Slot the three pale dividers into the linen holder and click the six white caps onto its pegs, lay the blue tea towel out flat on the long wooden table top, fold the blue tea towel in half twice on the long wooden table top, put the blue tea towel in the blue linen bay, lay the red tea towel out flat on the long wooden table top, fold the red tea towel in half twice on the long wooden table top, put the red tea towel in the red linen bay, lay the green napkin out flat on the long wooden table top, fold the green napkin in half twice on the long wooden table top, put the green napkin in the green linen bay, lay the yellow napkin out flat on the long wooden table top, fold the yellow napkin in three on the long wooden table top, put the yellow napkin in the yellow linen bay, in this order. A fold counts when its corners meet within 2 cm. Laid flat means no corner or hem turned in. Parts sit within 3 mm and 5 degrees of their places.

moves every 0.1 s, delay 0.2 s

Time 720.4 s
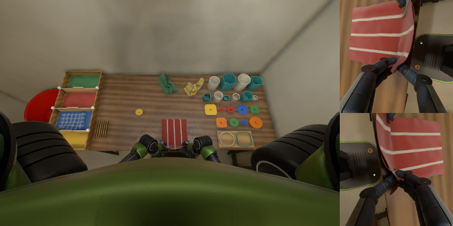C569 R525735281470588537506463593000t500492647i512506648m488506648e572643205 L490736281530588537506537407000t500506647i512493648m488492647e418646219 E500569

R499482530507501500500 L500482529507499500500
R499485531505501500500 L500486531506499500500
R499489533 L500490533
R500493534 L500493535
R501497535500500500500 L500498535499500500500
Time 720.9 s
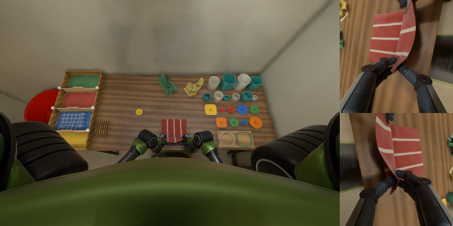C569 R524728292470584546507454589000t500492647i512506648m488506648e570643206 L489728292530584545507545411000t500506647i512493648m488492647e421646218 E500569

R502502535498500500500 L499502534497500500500
R501506535495499499500 L499507533495501500500
R500510534493499499500 L499510532493501501500
R499514533491499499500 L500514532491501501500
R499517531489499500500 L500516532489502501500
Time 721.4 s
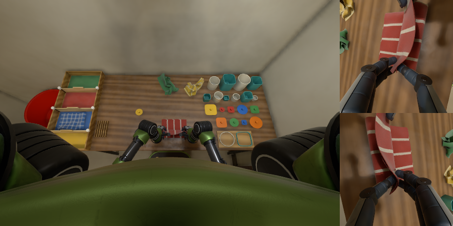C569 R525728305470585544507456590000t500492647i512506648m488506648e563648215 L489729305530585543507543410000t500506647i512493648m488492647e431650223 E500569

R499519529487498500500 L499519529488502500500
R500520527486498500500 L499520527487502500500
R501518523486498500500 L499519523486502500500
R501516519487498500500 L499516520487502501500
R500512514490498499500 L500511515490502501500
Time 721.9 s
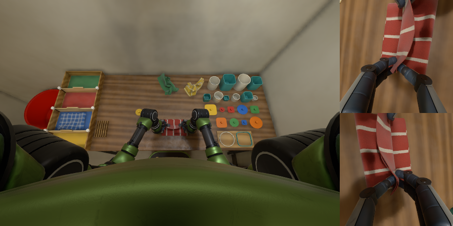C569 R524735316470591530505471595000t500492647i512506648m488506648e557653234 L489736316531591529505529404000t500506647i512493648m488492647e441654238 E500569

R500508509493499499500 L500507510493501500500
R500504504 L500504504
R500501502498500500500 L499502501498500500500
hold
hold
